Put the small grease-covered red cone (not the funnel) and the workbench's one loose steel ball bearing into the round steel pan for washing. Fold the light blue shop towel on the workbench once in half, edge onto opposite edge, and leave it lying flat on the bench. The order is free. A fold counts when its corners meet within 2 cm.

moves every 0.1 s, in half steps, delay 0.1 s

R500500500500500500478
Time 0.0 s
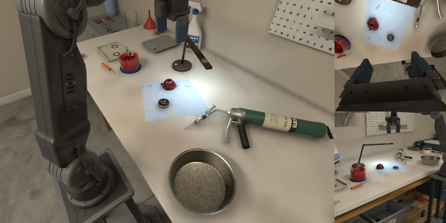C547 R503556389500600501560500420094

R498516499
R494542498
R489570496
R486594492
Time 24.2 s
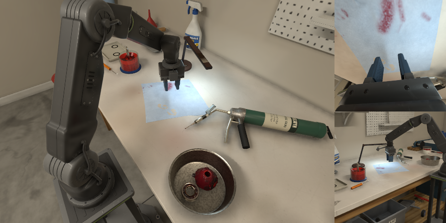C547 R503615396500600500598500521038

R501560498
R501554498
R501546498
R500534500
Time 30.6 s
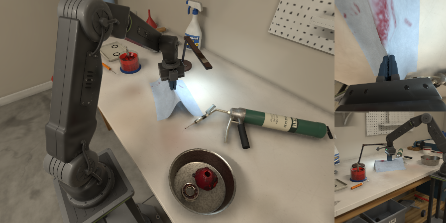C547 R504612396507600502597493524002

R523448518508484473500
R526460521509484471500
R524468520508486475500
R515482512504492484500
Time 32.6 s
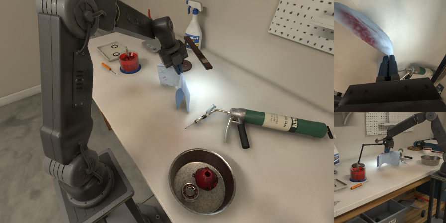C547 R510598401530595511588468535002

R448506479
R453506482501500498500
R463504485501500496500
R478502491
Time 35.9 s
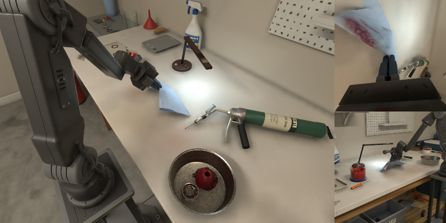C547 R489611392563574524569433528002

R458528486512498475500
R458528486510498476500
R459530484510500476500
R461530485511500477500
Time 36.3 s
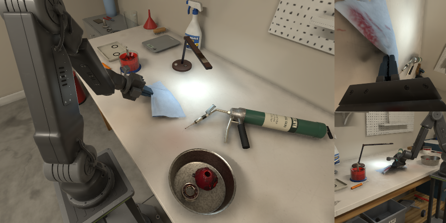C547 R480617389575558530554419522002

R465526486510500480500
R468522488506500485500
R481512493
R494504498501500498500
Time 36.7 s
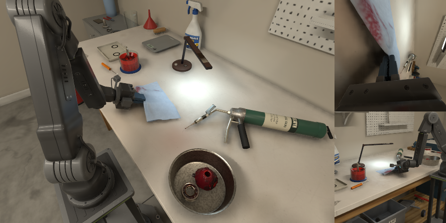C547 R472623386583545534541411517002

hold
hold
R500500500500500500510
hold
hold
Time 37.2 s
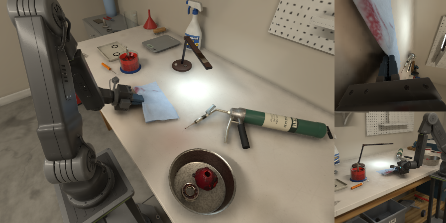C547 R471623385583544534541410516002

hold
R498500499
R487504495496500511500
R476508490491500522500
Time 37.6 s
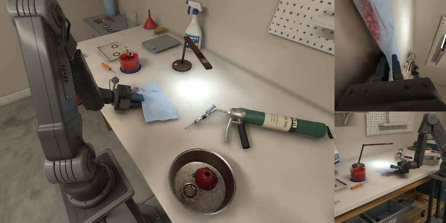C547 R471624385583544534541410517012

R472506489489500528500
R477498489487500527500
R484480492487502527500
R491464496489502528500
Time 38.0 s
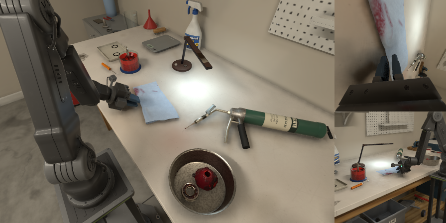C547 R466624383573562529558422524012

R494462500490500524500
R494468498493498519500
R496482499496500511500
hold
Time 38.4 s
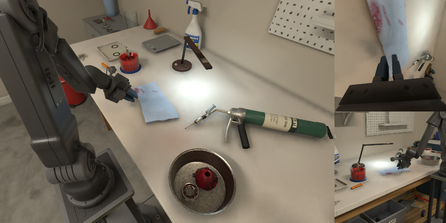C547 R464616383561575525569434528012

hold
hold
R511498504493486502540
R520496510485472505540
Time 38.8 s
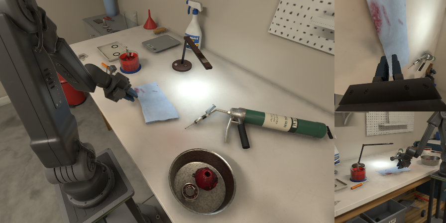C547 R464616383561576525570434529012

R523496511483466506540
R522496511484466507540
R522496511484466507540
R522496511484466509540
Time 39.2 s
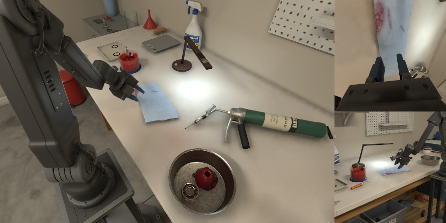C547 R469615385550581529563442553037

R522498511482466508540
R522498509483466506534
R522500509483466506500
R522500509483466506500
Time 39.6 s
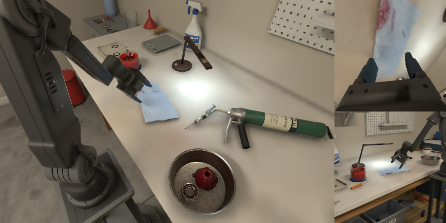C547 R474615387538587530550453573073

R520502510483464506500
R520502508482464508500
R520502508482466508500
R520502508484466507500
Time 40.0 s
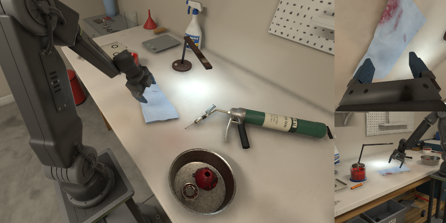C547 R478615389526593527532466588085

R520504508484464507500
R522506509483464506500
R522506509482466508500
R521506506482466508500
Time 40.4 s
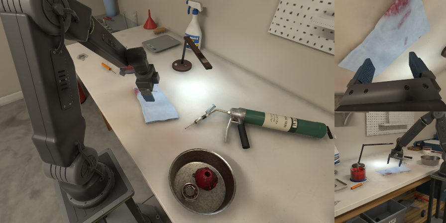C547 R483616391516597521510478597085

R521506506483464506500
R523506507483464506500
R523508507483466506500
R523508507484466507500
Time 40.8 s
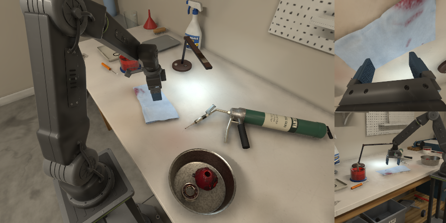C547 R488617392507599511486490598085

R521508506484466507500
R521506506484470507500
R514504503490482505500
hold
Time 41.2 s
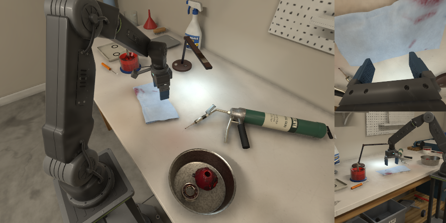C547 R492619394500600500464500593085

R500500500500498500500
hold
hold
R489504522500500500460
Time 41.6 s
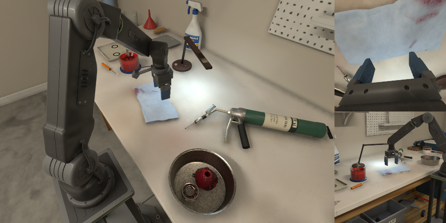C547 R492619394500600500462500593085

R480506546500500500460
R470508572500500500460
R462512586
R460520592500498500460
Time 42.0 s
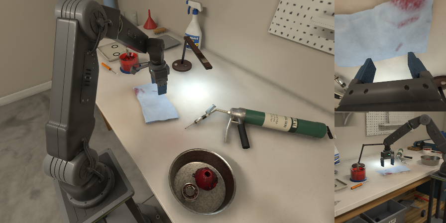C547 R488620405500600500462500593075

R463526584500494500460
R472528564502492501460
R483524543502492501464
R491514522
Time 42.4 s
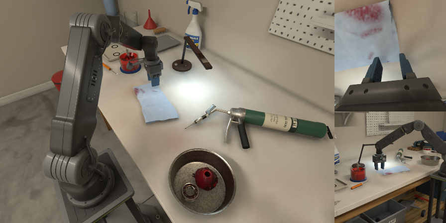C547 R481626420500600500459500591039

hold
hold
hold
hold
hold
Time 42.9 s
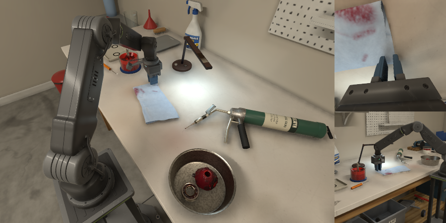C547 R480627422500600500457500590017

R498508499
R494514498
R494516498
R498514499
hold
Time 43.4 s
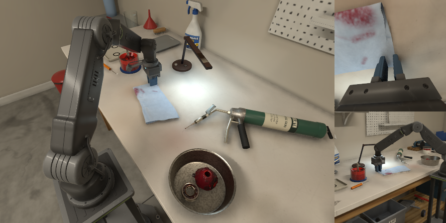C547 R479629422500600500458500591017

R501506498500500500492
hold
hold
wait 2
R498506499500500500497
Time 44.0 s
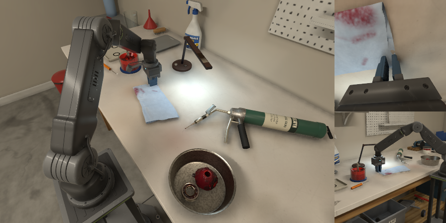C547 R479629422500600500457500591008

hold
R500506500500500500508
R500506500
hold
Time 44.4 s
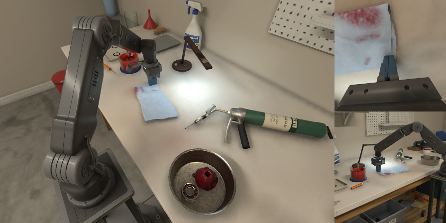C547 R479629422500600500457500591000

hold
hold
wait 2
R499496497500500500518
R495484496
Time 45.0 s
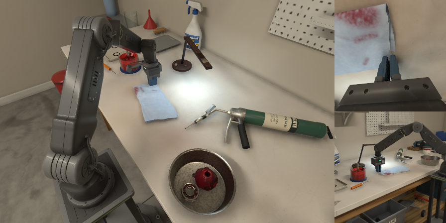C547 R479629422500600500458500591006

R493472497
R491470494
R493480495
hold
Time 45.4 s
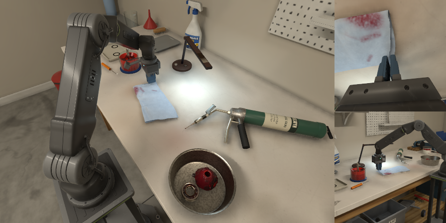C547 R478624421500600500457500591006

hold
hold
hold
hold
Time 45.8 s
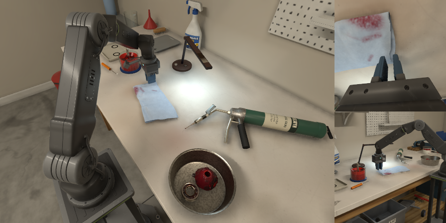C547 R478624421500600500457500591021

hold
R505490483500504500500
R511482461499508502500
R518480443497508507500
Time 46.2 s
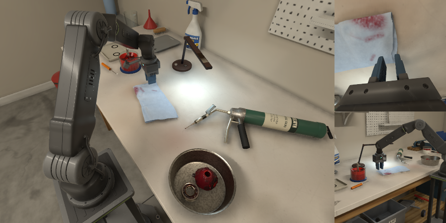C547 R478622418500600500459500591024

R523484430492506516500
R527492420489504523500
R530498417488502530500
R530502417488500532500
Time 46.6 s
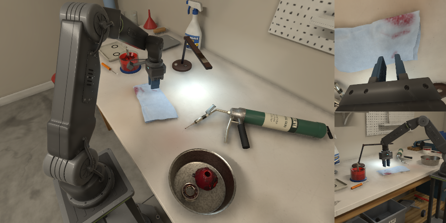C547 R483620403487599495463500593024

R530500419486500531500
R529500421486500531500
R527500427488500530500
R522502440490500524500
